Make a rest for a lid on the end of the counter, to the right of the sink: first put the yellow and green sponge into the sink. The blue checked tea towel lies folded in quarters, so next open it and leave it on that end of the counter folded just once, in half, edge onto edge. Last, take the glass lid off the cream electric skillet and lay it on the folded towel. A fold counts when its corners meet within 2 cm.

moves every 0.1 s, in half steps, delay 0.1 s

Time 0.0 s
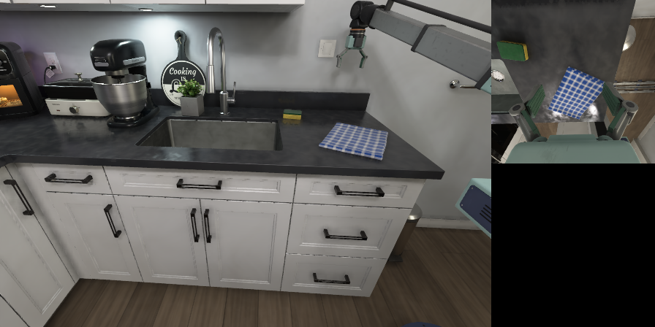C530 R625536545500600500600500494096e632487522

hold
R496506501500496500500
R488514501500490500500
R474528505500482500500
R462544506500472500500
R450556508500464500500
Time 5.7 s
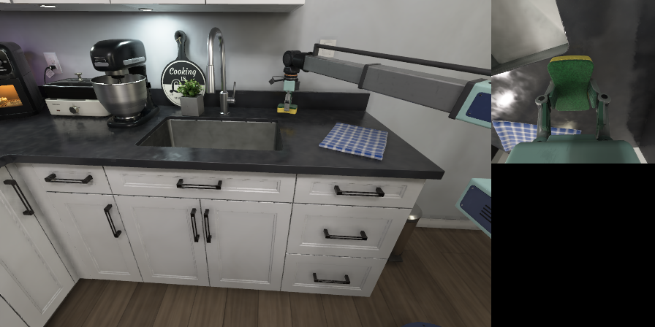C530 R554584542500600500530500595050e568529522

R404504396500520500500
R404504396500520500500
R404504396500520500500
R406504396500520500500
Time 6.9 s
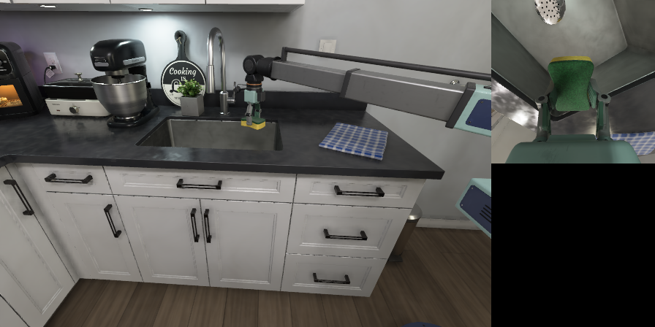C530 R509585494500600500559500581050e527530477

hold
hold
hold
hold
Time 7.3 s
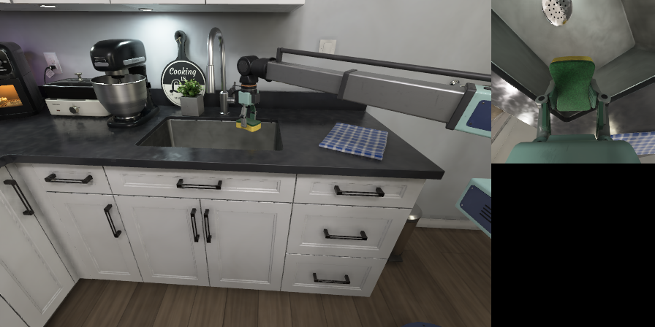C530 R505586489500600500562500579050e524530474

R500516500
R500536500
R500568500
R500594500
R500616500
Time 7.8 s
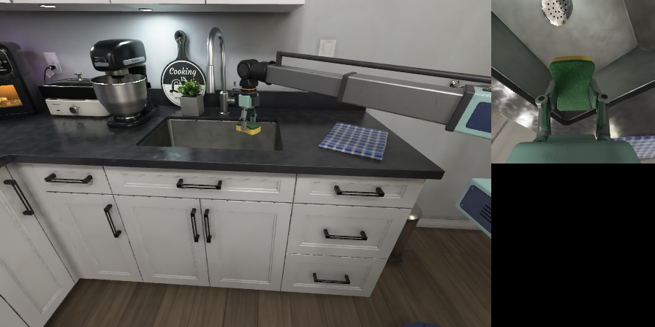C530 R505590489500600500562500579050e524535474

R500630500
R500634500
R500636500
R502636499
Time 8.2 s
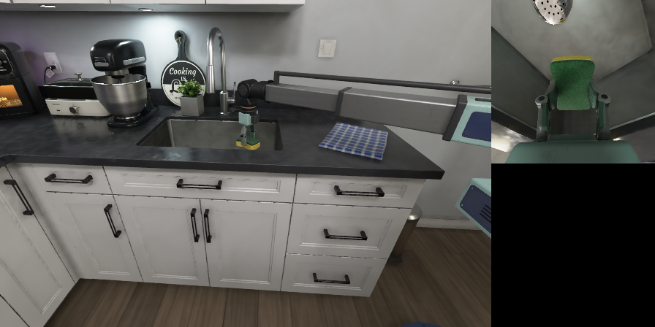C530 R505610489500600500562500579050e524552474

R500636500
R500630500
R500622500
R500604500
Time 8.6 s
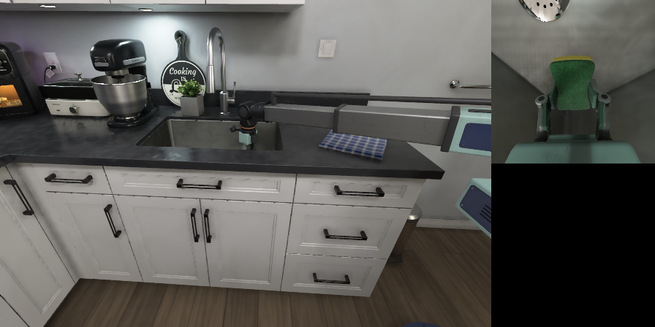C530 R505632489500600500562500579050e524572474

R500582500
R502564499
R500550500501500502530
R502534499
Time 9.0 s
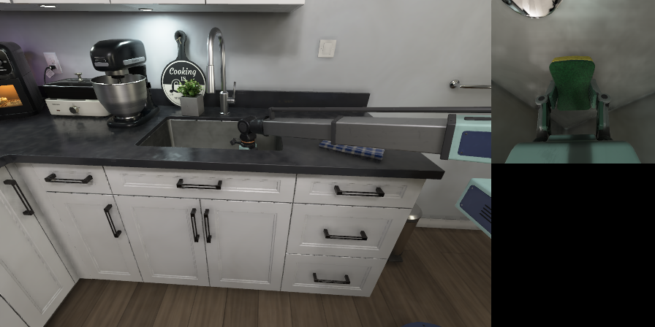C530 R505647489500600500562500579050e523585474

hold
R500504500500500500500
hold
hold
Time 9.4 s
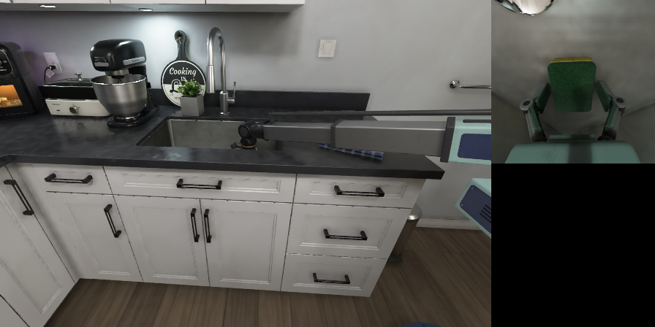C530 R505651489500600500562500579080e524589474

hold
hold
R500482500500502500500
R502458499500506500500
R502422501500512500500
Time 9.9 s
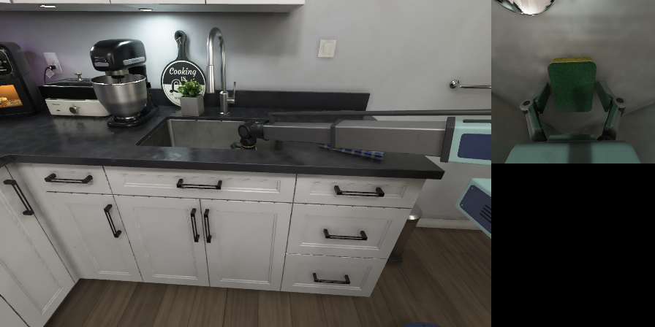C530 R505651489500600500562500578080e524589474

R504394501500516500500
R506372500500520500500
R506360498502522499500
R506354498502522499500
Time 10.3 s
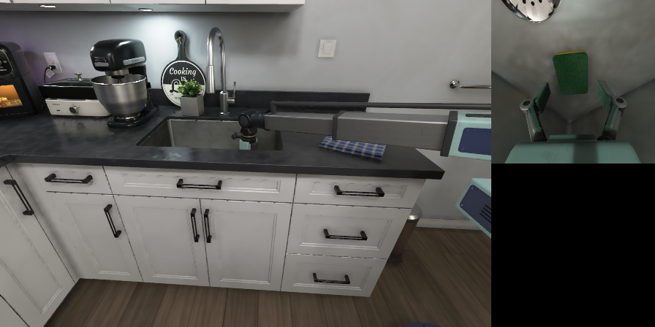C530 R505636490500600500568500573080e524576474

R504352499500522500500
R504352501500522500500
R509354502500524500500
R519356503500524500500
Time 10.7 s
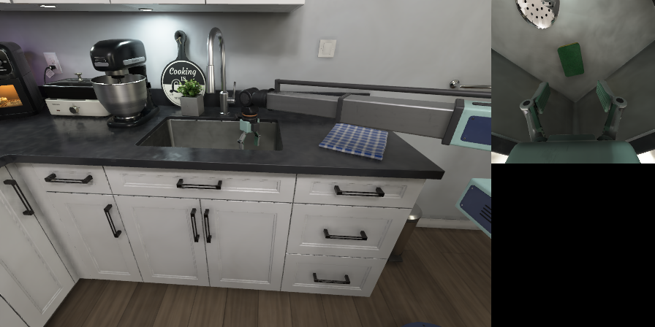C530 R506612489500600501577500564080e525554473

R537364506500526500497
R566386513500532500500
R597414518502536499496
R622448526502538499500
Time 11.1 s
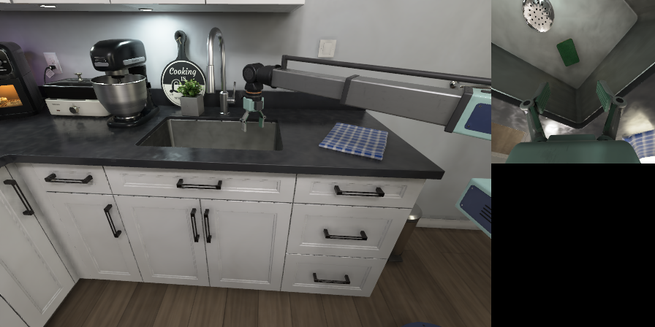C530 R511590490500600501585500552077e530534474

R637474530502538499500
R644492530500536500500
R646500530500536500496
R646502530500534500500
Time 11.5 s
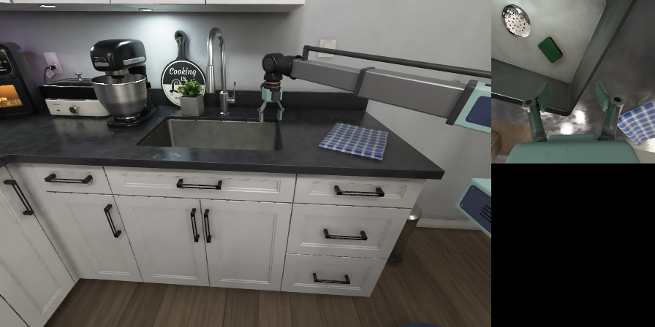C530 R532583494500600502594499533076e549529476

R644502530502534499500
R644502530502534499500
R644502532502534499497
R646502532500534500500
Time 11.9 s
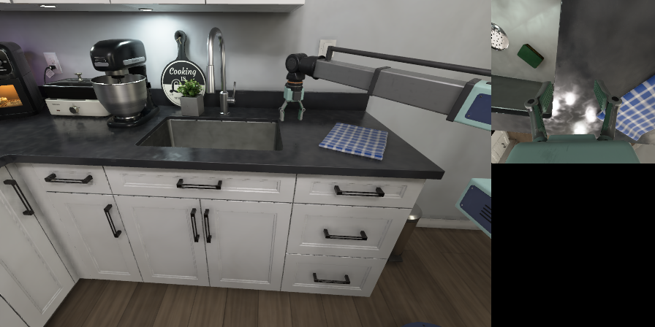C530 R555584499500600502599500514072e571529479

R646502532500534500500
R646502530499536498500
R644502530501536498496
R644502530501536498500
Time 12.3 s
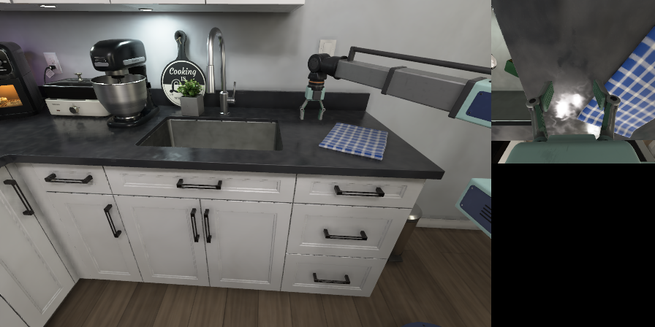C530 R579584504500600502600500495069e593529482

R644502530502534499500
R646502530502534499500
R646502530502534499496
R646502530502534499500
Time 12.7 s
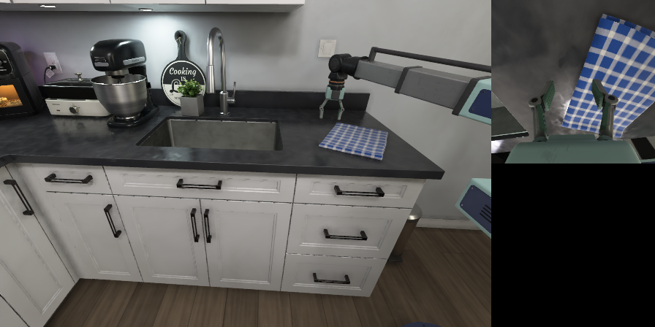C530 R602584509501600503597500475065e613530485

R644504530500534500500
R637510530500534500500
R626518527500532500500
R595532519502524499500
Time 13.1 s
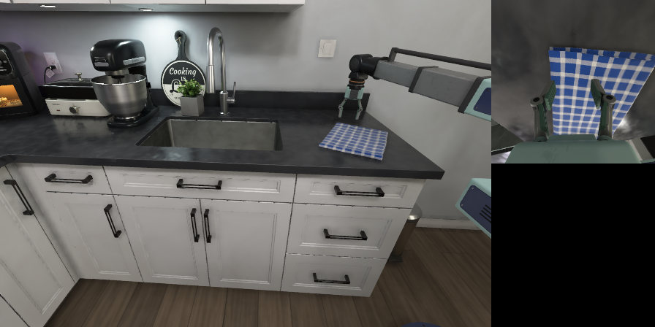C530 R626585514501600503590500457061e634530489

R560540512
R526534505
R509520504499502498500
hold
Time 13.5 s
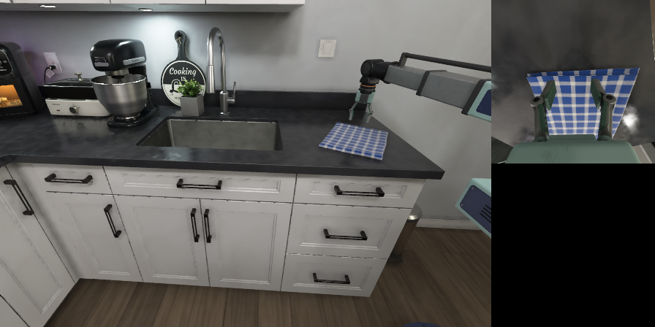C530 R638590516501600503585500448061e644535491

hold
hold
B500496500
B500487500
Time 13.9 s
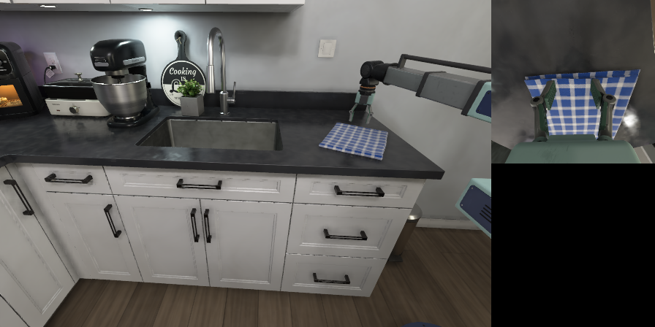C530 R638591516502600503585500448061e644536491

R502500499 B500479500
B500479500
hold
hold
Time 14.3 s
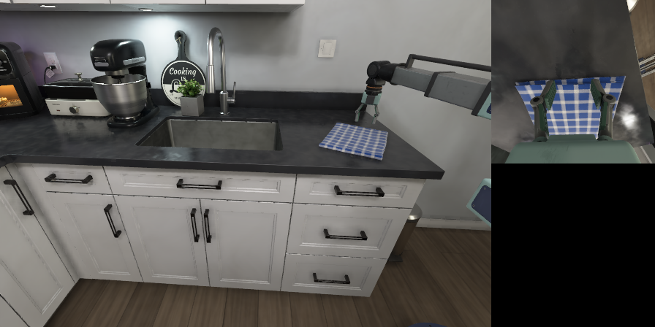C530 R646591516502600503585500448061e651536491

hold
hold
hold
hold
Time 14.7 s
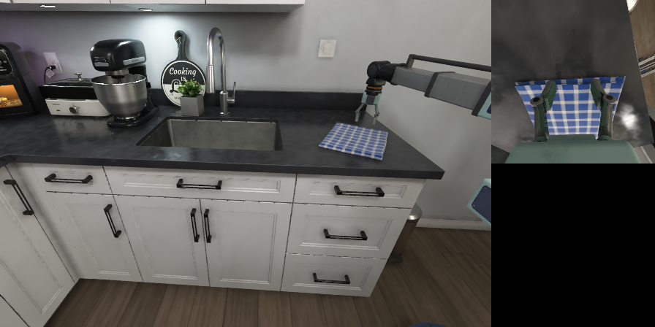C530 R645591516502600503585500448061e651536490

R504510501
R508520500500502500500
R513532501500504500500
R513536501
R509534502
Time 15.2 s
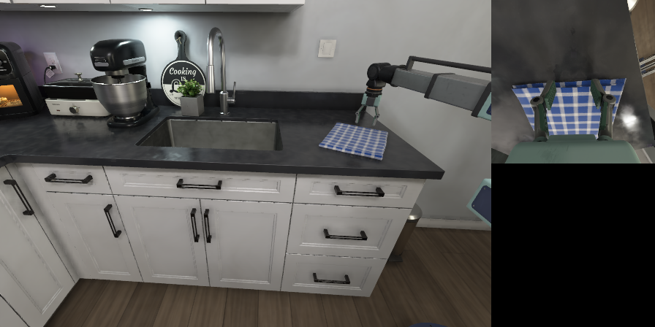C530 R646594516502600503585500447061e652538491

R504530501
hold
R500512500500500500497
hold
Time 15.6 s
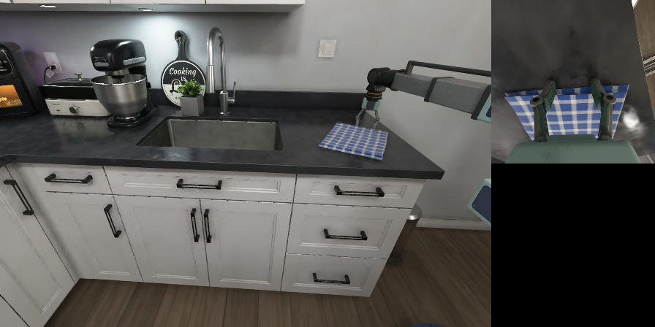C530 R648598516502600503584500446062e653541491

hold
hold
hold
hold
